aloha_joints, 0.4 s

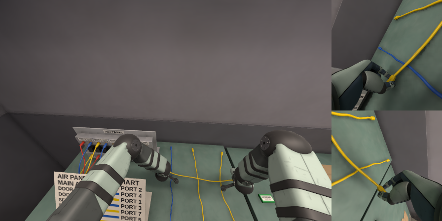R joints 111 12 -4 109 16 40 -9, 478 -364 895, -2 -37 -93, 100 -9 2, 2, tips 14 29 104, 14 51 105, 6 38 52, -9 37 47. L joints 94 -6 32 88 40 32 1, 513 61 842, 3 13 -99, -100 6 -2, 2, tips 13 -30 104, 13 -52 105, 6 -38 54, -8 -35 49. Torso joints 848. Base. Camera 144 7 1598, 81 9 -58, 11 -99 0
[1.636, -0.106, 0.556, 1.531, 0.699, 0.566, 0.020, 0.02, 0.013, -0.030, 0.104, 0.013, -0.052, 0.105, 0.006, -0.038, 0.054, -0.008, -0.035, 0.049, 1.930, 0.211, -0.066, 1.904, 0.288, 0.692, -0.163, 0.03, 0.014, 0.029, 0.104, 0.014, 0.051, 0.105, 0.006, 0.038, 0.052, -0.009, 0.037, 0.047, 0.848, 0.000, 0.000, 0.000]

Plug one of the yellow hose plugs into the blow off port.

[1.786, -0.069, 0.634, 1.673, 0.788, 0.529, 0.062, 0.00, 0.014, -0.040, 0.101, 0.015, -0.041, 0.102, 0.006, -0.038, 0.053, -0.009, -0.036, 0.047, 2.077, 0.166, -0.046, 2.018, 0.331, 0.661, -0.153, 0.00, 0.015, 0.039, 0.101, 0.015, 0.041, 0.102, 0.006, 0.038, 0.053, -0.009, 0.036, 0.047, 0.842, 0.000, 0.000, 0.000]
